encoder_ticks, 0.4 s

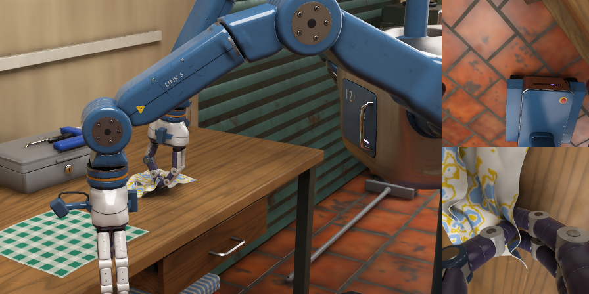R joints 144 9 116 -34 -22 -120, 510 -283 36, 13 -10 -99, -81 57 -17, 0, tips 0 -8 146, 12 3 148, -12 5 147. L joints 125 0 66 0 -58 90, 660 225 70, 0 0 -100, 0 -100 0, 126, tips 0 75 145, 12 -74 147, -12 -74 147. Torso joints 616. Camera 717 1200 567, -21 -93 -29, -98 22 1
3691,2155,3365,1659,1793,684,0,0,-8,146,12,3,148,-12,5,147,3467,2048,2800,2047,1393,3073,126,0,75,145,12,-74,147,-12,-74,147,616

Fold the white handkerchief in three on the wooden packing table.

3699,2117,3419,1525,1856,847,0,0,3,141,12,-6,144,-12,-3,143,3467,2048,2800,2047,1394,3073,126,0,75,145,12,-74,147,-12,-74,147,616
